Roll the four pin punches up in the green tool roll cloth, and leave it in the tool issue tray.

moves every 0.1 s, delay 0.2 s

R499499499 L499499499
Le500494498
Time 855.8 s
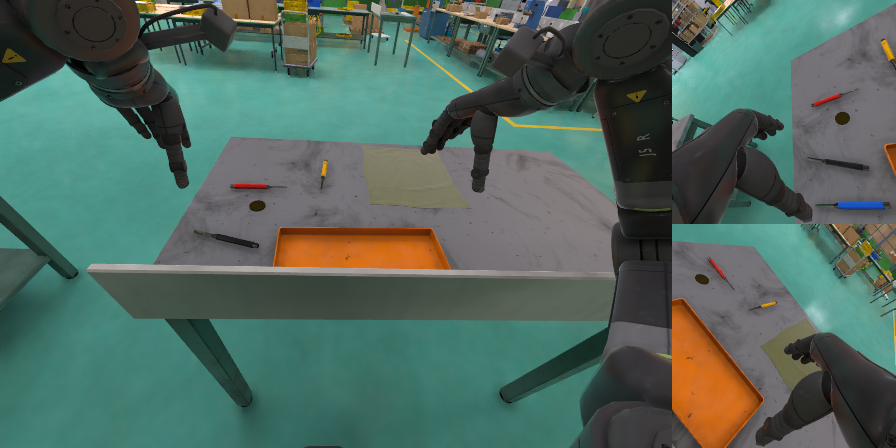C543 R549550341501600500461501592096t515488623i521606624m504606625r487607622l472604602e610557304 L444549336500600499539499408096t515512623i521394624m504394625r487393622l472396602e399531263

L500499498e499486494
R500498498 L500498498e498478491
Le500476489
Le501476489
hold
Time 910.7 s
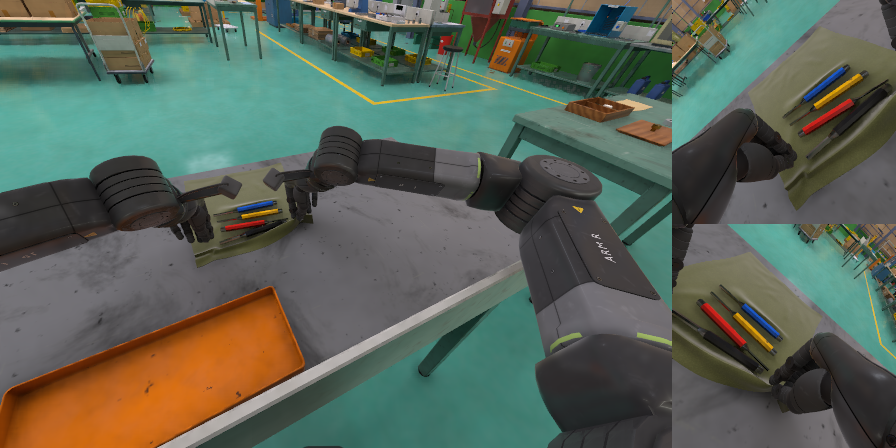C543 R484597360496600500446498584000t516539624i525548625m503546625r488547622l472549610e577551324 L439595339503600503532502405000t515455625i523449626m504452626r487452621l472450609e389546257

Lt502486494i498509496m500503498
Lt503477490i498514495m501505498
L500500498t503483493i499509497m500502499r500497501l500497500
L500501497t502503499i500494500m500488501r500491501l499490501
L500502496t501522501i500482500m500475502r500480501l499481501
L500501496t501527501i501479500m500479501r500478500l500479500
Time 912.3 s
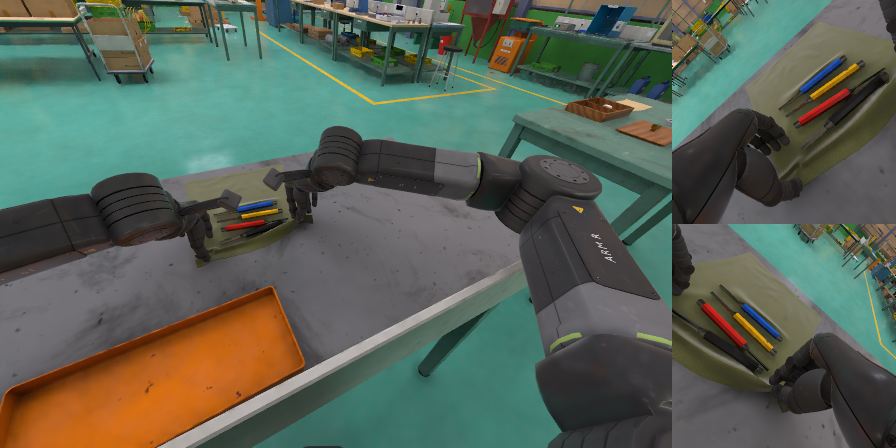C543 R484597360496600500446498584000t516539624i525548625m503546625r488547622l472549610e577551324 L439599336503600504532503405046t515484624i521423625m504423625r487422622l472420609e388548255

L500503499
hold
hold
Lt501496500i500503500m500504500r500504500l500504500
Lt501491500i500509500m500509500r500509500l500510500
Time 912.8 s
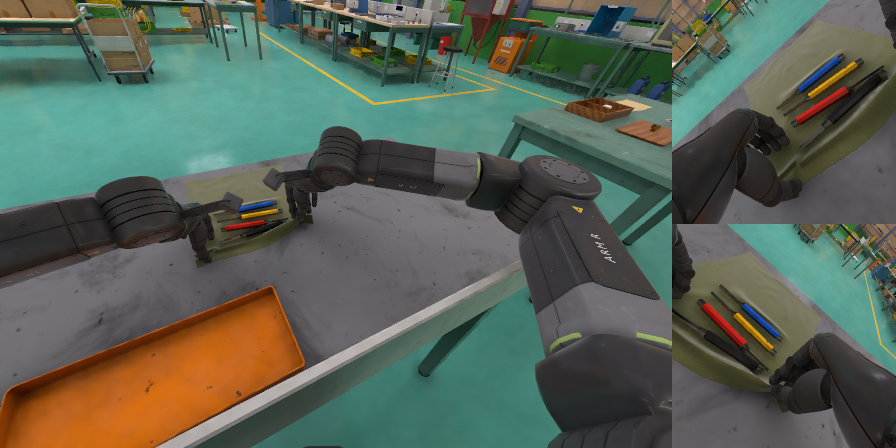C543 R484597361496600500446498584000t516539624i525548625m503546625r488547622l472549610e576551324 L439600336503600504532503405046t514484624i521423625m504423625r487422622l472420609e388548256

Lt501497500i500503500m500502500r500506500l500506500
Lt501494500i500502500m500500499r500505500l500504500
L499503499501500501500t500499500i500502500m500503500l500502500
Lt500497500i500505500r500505500l500504500
Lt500496500
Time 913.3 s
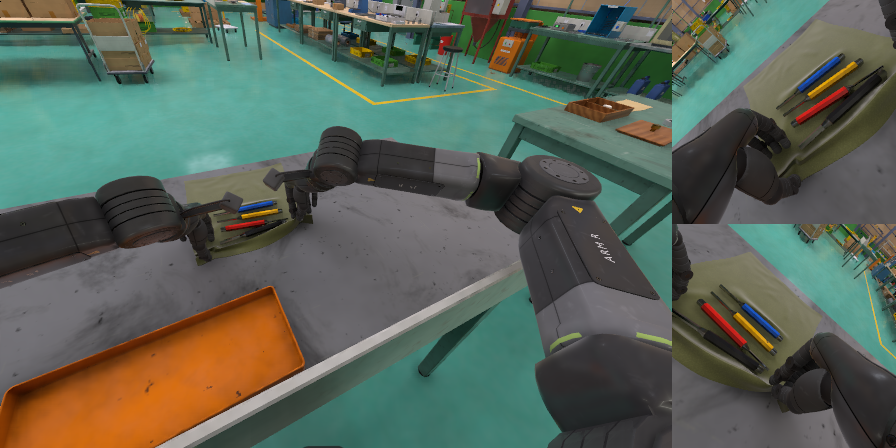C543 R484597361496600500446498584000t516539624i525548625m503546625r488547622l472549610e576551324 L439600336503600504532503405035t515478624i521429625m504428625r487430622l472429609e388548256

Li500504500m500504500
Lt500496500
Lt500496500
Lt501498500i500501500r500504500l500504500
Lt501494499i500504499m500502499r500506500l500506500
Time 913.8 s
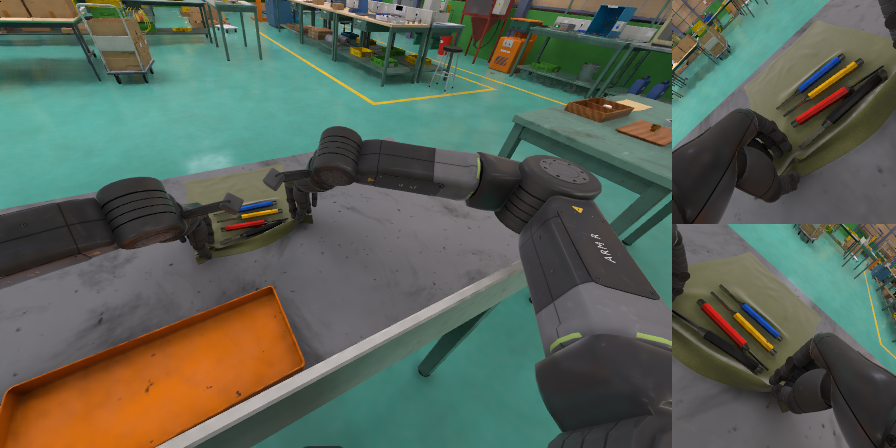C543 R484597361496600501446498584000t516539624i525548625m503546625r488547622l472549610e576551324 L439600336502600504532503405024t515474624i521435625m504434625r487434622l472432609e388548256

Lt500501500i500501500m500501500r500501500l500501500
Lt500497500i500502500m500501500r500502500l501503500
Lt500501501i500498500m500499500r500496500l501496500
Lt500499500i500501500m500501500r500502500l500502500
Lt501494499i500504499m500503499r500503500l500503500
Lt501495499i500504499
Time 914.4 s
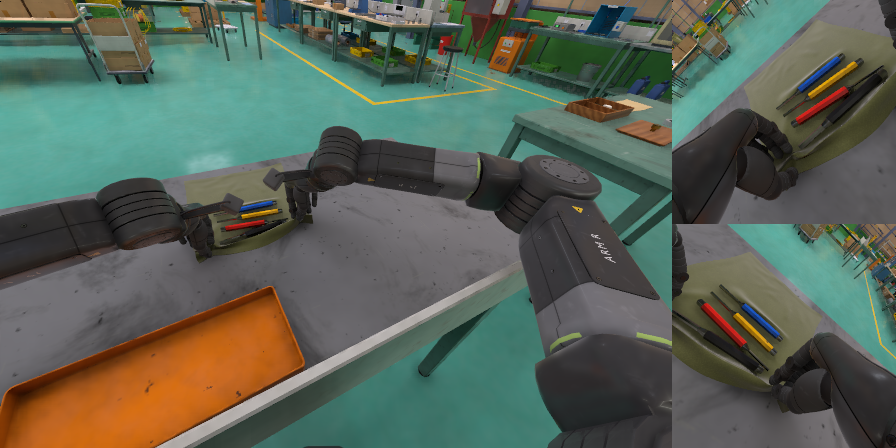C543 R484597361496600501446498584000t516539624i525548625m503546625r488547622l472549610e576551324 L439600336502600504532503405019t515470624i521436625m504435625r487437622l473435609e388548256

Lt500498500i500502500m500501500r500503500l500503500
Lt500502501l500502500
Lt499503501i500499501
Lt499504501m500501500r500502500l500501500
Lt500499500i500502500m500502500l500501500
Lt500496499i500504499m500503500
Lt500495499i500504499
Li500503499m500502499r500501500l500501500
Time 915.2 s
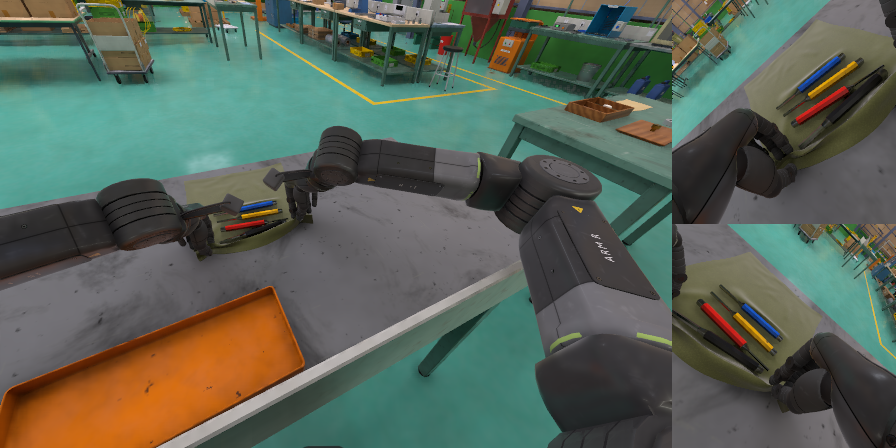C543 R484597360496600501446498584000t516539624i525548625m503546625r488547622l472549610e576551324 L439600336502600505532504405011t516465623i521440625m504439625r487443622l472441609e388549256

Lt500497500l500502500
Li500502500m500501500r500502500
Lt500498500
Li500503499m500502500l500501500
Lt500498499m500502500r500501500l500502500
Li500503499m500502500r500501500
